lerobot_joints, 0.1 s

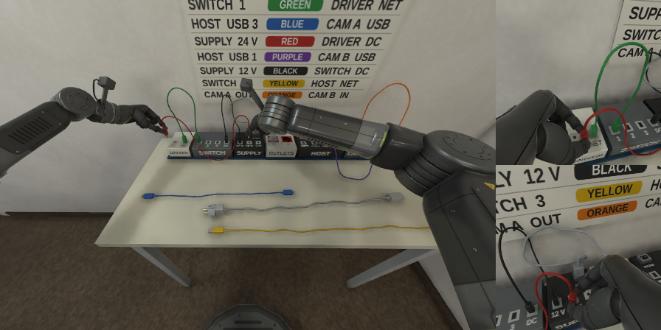R joints 102 23 -87 89 46 -69 120, 668 -5 143, 34 53 -77, 84 -54 0, 0, tips 15 37 124, 16 59 126, 7 45 65, -10 42 59, -21 41 53. L joints 99 55 -83 68 111 -48 23, 677 308 144, 6 -63 -77, -100 -8 -1, 1, tips 15 -34 124, 16 -57 126, 7 -44 66, -10 -42 59, -21 -40 53. Torso joints 182. Base. Head 0 35. Camera 165 3 466, 71 0 -70, 0 -100 0
{"right_j1.pos": 101.6, "right_j2.pos": 23.1, "right_j3.pos": -87.1, "right_j4.pos": 89.5, "right_j5.pos": 45.8, "right_j6.pos": -68.6, "right_j7.pos": 120.4, "right_grip.pos": 0, "right_thumb_x.pos": 15.2, "right_thumb_y.pos": 36.7, "right_thumb_z.pos": 124.0, "right_index_x.pos": 16.3, "right_index_y.pos": 59.2, "right_index_z.pos": 125.7, "right_middle_x.pos": 6.8, "right_middle_y.pos": 44.5, "right_middle_z.pos": 65.5, "right_ring_x.pos": -9.7, "right_ring_y.pos": 42.0, "right_ring_z.pos": 58.7, "right_little_x.pos": -21.3, "right_little_y.pos": 40.7, "right_little_z.pos": 53.3, "left_j1.pos": 99.3, "left_j2.pos": 55.2, "left_j3.pos": -83.2, "left_j4.pos": 68.4, "left_j5.pos": 111.3, "left_j6.pos": -48.2, "left_j7.pos": 22.8, "left_grip.pos": 1, "left_thumb_x.pos": 15.3, "left_thumb_y.pos": -34.4, "left_thumb_z.pos": 124.4, "left_index_x.pos": 15.8, "left_index_y.pos": -57.1, "left_index_z.pos": 126.2, "left_middle_x.pos": 6.7, "left_middle_y.pos": -44.1, "left_middle_z.pos": 65.7, "left_ring_x.pos": -10.2, "left_ring_y.pos": -42.2, "left_ring_z.pos": 58.6, "left_little_x.pos": -21.4, "left_little_y.pos": -40.4, "left_little_z.pos": 53.2, "t1.pos": 181.8, "forward.pos": 0.0, "left.pos": 0.0, "turn_left.pos": 0.0, "pan.pos": 0.1, "tilt.pos": 35.0}

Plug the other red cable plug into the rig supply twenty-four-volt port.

{"right_j1.pos": 100.5, "right_j2.pos": 20.2, "right_j3.pos": -87.5, "right_j4.pos": 80.4, "right_j5.pos": 46.0, "right_j6.pos": -63.4, "right_j7.pos": 116.2, "right_grip.pos": 0, "right_thumb_x.pos": 16.2, "right_thumb_y.pos": 46.6, "right_thumb_z.pos": 121.0, "right_index_x.pos": 17.2, "right_index_y.pos": 48.8, "right_index_z.pos": 122.7, "right_middle_x.pos": 6.8, "right_middle_y.pos": 44.5, "right_middle_z.pos": 64.0, "right_ring_x.pos": -9.8, "right_ring_y.pos": 43.0, "right_ring_z.pos": 56.9, "right_little_x.pos": -21.3, "right_little_y.pos": 41.2, "right_little_z.pos": 51.8, "left_j1.pos": 98.1, "left_j2.pos": 48.2, "left_j3.pos": -81.9, "left_j4.pos": 56.2, "left_j5.pos": 113.9, "left_j6.pos": -49.6, "left_j7.pos": 16.2, "left_grip.pos": 0, "left_thumb_x.pos": 16.7, "left_thumb_y.pos": -44.0, "left_thumb_z.pos": 121.4, "left_index_x.pos": 16.8, "left_index_y.pos": -48.1, "left_index_z.pos": 123.2, "left_middle_x.pos": 6.7, "left_middle_y.pos": -44.1, "left_middle_z.pos": 65.8, "left_ring_x.pos": -10.3, "left_ring_y.pos": -42.3, "left_ring_z.pos": 58.4, "left_little_x.pos": -21.4, "left_little_y.pos": -41.4, "left_little_z.pos": 52.2, "t1.pos": 181.8, "forward.pos": 0.0, "left.pos": 0.0, "turn_left.pos": 0.0, "pan.pos": 0.1, "tilt.pos": 35.0}
